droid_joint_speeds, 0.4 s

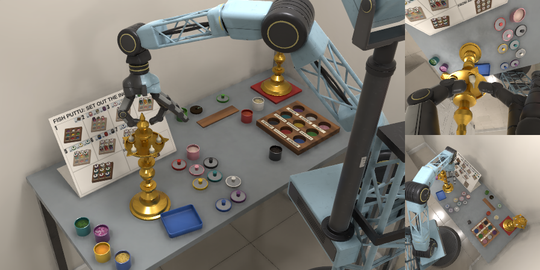R joints -61 35 -12 79 17 76 137, 452 612 317, -21 1 -98, -4 -100 0, 22, tips 0 -24 158, 30 123 158, 0 22 160, -30 123 159. Torso joints 458. Base. Camera -792 842 1284, 74 -25 -63, -32 -95 0

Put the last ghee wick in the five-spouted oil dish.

[0.20, 0.19, -0.02, -0.48, 0.00, 0.31, -0.11, 0.66, 0.000, -0.034, 0.013, 0.000, 0.000, 0.000, 0.000, 0.035, 0.013, 0.000, 0.000, 0.000, 0.000, 0.000, 0.000, 0.000]
